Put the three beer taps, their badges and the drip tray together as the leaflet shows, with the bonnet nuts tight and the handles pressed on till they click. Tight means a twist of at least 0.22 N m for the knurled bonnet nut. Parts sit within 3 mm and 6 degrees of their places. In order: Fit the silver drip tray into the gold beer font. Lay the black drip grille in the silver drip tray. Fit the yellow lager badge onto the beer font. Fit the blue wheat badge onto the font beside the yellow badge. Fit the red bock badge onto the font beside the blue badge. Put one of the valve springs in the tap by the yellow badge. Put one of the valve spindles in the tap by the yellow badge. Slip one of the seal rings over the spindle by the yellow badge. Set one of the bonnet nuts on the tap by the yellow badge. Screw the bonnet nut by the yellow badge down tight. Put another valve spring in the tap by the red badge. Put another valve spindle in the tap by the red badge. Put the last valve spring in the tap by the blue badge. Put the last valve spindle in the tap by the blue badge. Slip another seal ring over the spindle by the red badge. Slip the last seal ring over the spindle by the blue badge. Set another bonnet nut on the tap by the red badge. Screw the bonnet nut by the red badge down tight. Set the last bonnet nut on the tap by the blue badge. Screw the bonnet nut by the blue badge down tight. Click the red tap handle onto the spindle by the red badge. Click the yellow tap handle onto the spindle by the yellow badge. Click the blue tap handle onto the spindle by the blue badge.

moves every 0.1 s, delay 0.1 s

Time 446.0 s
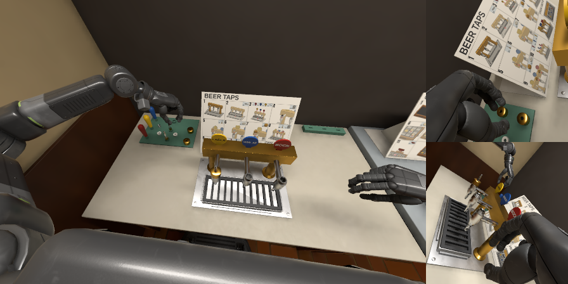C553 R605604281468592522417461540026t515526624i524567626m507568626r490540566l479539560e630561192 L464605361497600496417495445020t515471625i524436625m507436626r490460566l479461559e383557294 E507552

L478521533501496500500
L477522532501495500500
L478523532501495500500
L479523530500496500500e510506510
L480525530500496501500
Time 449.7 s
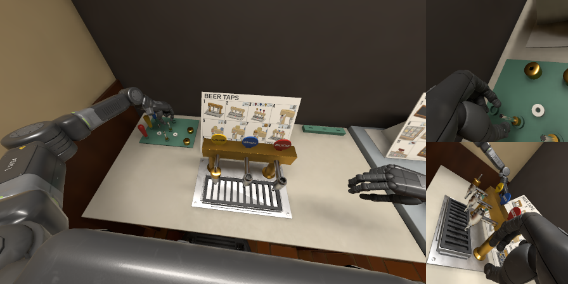C553 R605604281468592522417461540026t515526624i524567626m507568626r490540566l479539560e630561192 L444637393497600497425496434014t515474625i515434625m506457574r490460566l479461559e396572304 E507552

L499505499t501493498i501508498m500500497r500499498l500500498
L499504499t500498500i500501500m500499500r500500501l501500500
L499502500t500496499i500503499m500500499r500500499l500500499
L499502501t500496499i500503499m500500497r500500497l500499498
Lt500502501i500497501m500500501r500500501l500500501
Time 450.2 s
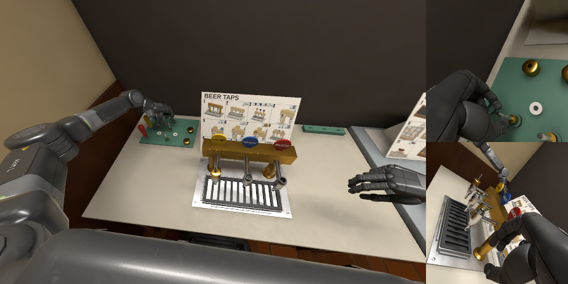C553 R605604281468592522417461540026t515526624i524567626m507568626r490540566l479539560e630561192 L443640393497600497425496434007t515469624i516438625m506456573r490460565l479461559e396573303 E507552

L499500500r500500502
Li499496501m500500502l500500502
Lt500501500m500500501
Lt500495500i500503500
Lt500493499i501504500
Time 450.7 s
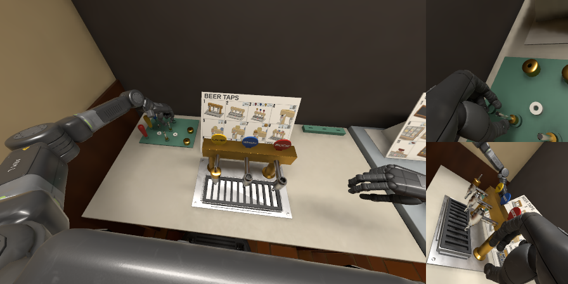C553 R605604281468592522417461540026t515526624i524567626m507568626r490540566l479539560e630561192 L443640393497600497425496434009t515471625i515436625m506456574r490460566l478461559e397573304 E507552

L499499501t500494500i501504500
Lt500495500i500505500
Lt500496500i500504500
Lt499495500i500505500
Lt500499499i500501499
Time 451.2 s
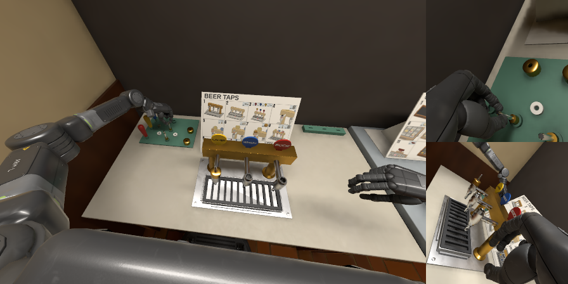C553 R605604281468592522417461540026t515526624i524567626m507568626r490540566l479539560e630561192 L443640393497600497425496434000t515463625i516442626m506456574r490460566l478461559e397573304 E507552

Lt501495498i501505498m500500498r500500499l501500499
Lt501494498i501506498m500500497r500500497l501500497
Lm500500497
Lt500494498m500500497r500500497l500500497
Li501506498m500500497r500500497l500500498
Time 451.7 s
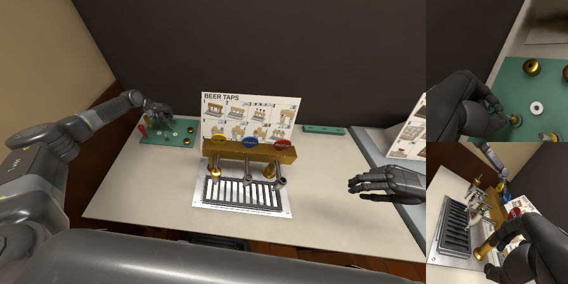C553 R605604281468592522417461540026t515526624i524567626m507568626r490540566l479539560e630561191 L443640393497600497425496434000t515462624i516443625m506456571r490460563l479461557e397573304 E507552

Lm500500497r500500497l500500498
Lt501494498m500500497r500500497l500499498
Lt501493498m500500497r500499498l500499498
Li501506498m500500497r500499498
hold
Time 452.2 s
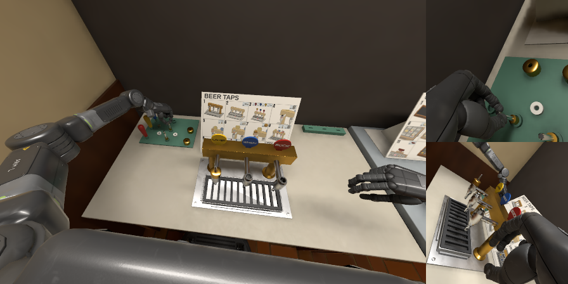C553 R605604281468592522417461540026t515526624i524567626m507568626r490540566l479539560e630561191 L443640393497600497425496434000t515462624i516444625m506456567r490459559l479460553e397573304 E507552

hold
L500498500r499499499l500499499
L500496500
L499493499
L499491499
L500490500
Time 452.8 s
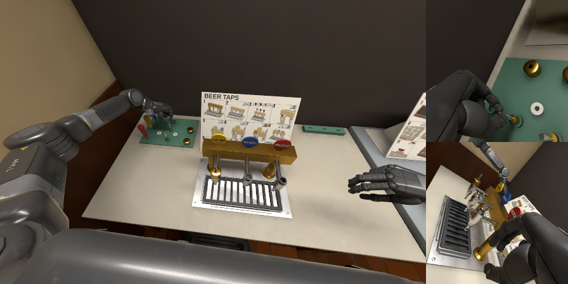C553 R605604281468592522417461540026t515526624i524567626m507568626r490540566l479539560e630561191 L443638393497600497425495434000t515462624i516444625m507456565r490458558l478458552e396573303 E507552

L500490500
L500491500
L500491500
L500492501
L499493501
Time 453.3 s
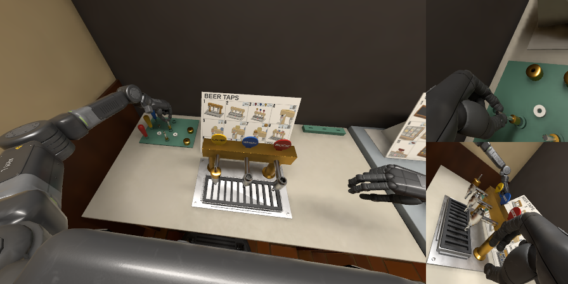C553 R605604281468592522417461540026t515526624i524567626m507568626r490540566l479539560e630561191 L443634393497600497425496434000t515462624i516444625m507456565r490458558l478458552e395571303 E507552

L499495501
L500496500e499495501
hold
hold
hold
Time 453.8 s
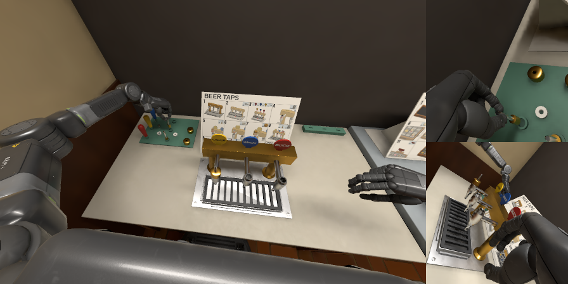C553 R605604281468592522417461540026t515526624i524567626m507568626r490540566l479539560e630561192 L443632393497600497425496434000t515462624i516444625m507456565r490458558l478458552e395569303 E507552

L500492498
L501485496500501500500
L503477493500502500500
L506474490
L508471486499503500500
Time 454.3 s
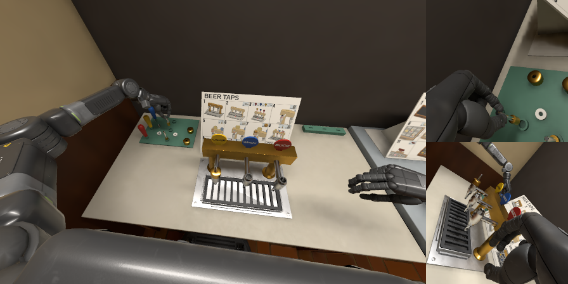C553 R605604281468592522417461540026t515526624i524567626m507568626r490540566l479539560e630561191 L444626391497600497424496435000t515462624i516444625m507456565r490458558l478458552e393567303 E507552

L509471483499504500500
L513473478500505500500
L516475475500505500500
L518477473500505500500
L520477473499505499500e492488494
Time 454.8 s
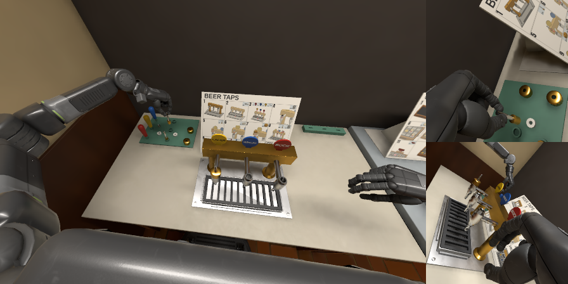C553 R605604281468592522417461540026t515526624i524567626m507568626r490540566l479539560e630561192 L451613381496600497420495441000t515462624i516444625m507456565r490458558l478458552e388562299 E507552

L521479472499505499500
L522480471499505500500
L521481471500505500500t502493498m500499499
L519481471500505500500
L518481471499505500500
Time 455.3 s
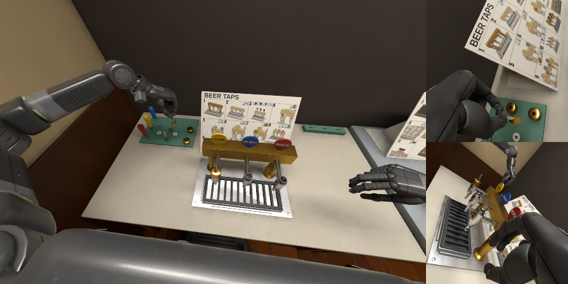C553 R605603281468592522417461540026t515526624i524567626m507568626r490540566l479539560e630561191 L461603366496600497415495448000t516462624i516444625m507455565r490458558l478458552e384557296 E507552

L519480471499505500500
L520480470499505499500
L521479470500505499500
L520481470500505500500
L520484471499505500500
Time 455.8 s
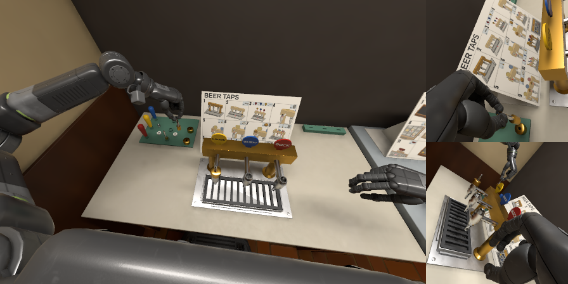C553 R605603281468592522417461540026t515526624i524567626m507568626r490540566l479539560e630561191 L471593351496600498411496455000t516462624i516444625m507455564r490458558l478458552e383554294 E507552

L520488471499505500500
L521490471499505500500e504493505
L521491470500505500500
L522493469500505500500
L524495467500505500500
